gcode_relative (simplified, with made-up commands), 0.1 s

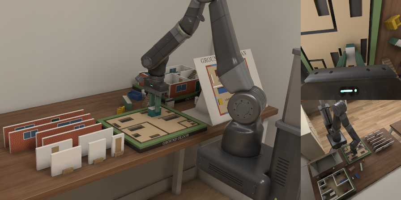R 457 86 859, 0 0 -100, 100 -2 0, 25. Base. Camera -667 1121 1460, 70 -63 -35, -65 -76 6

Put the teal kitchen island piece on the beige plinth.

G91 G1 X0.1 Y0.1 Z-2.5 A0.0 B0.0 C0.0 S15.6
